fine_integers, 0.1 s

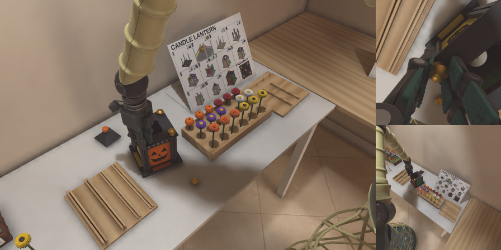R 744 -246 174, 0 1 -100, -41 -91 -1, 21. Base. Camera 502 324 878, 11 -68 -73, -99 -16 0
74373,-24614,17446,-30659,6545,-16,2106,0,0,0

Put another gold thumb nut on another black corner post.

74393,-24646,17318,-28387,13571,42,1196,5,1,4
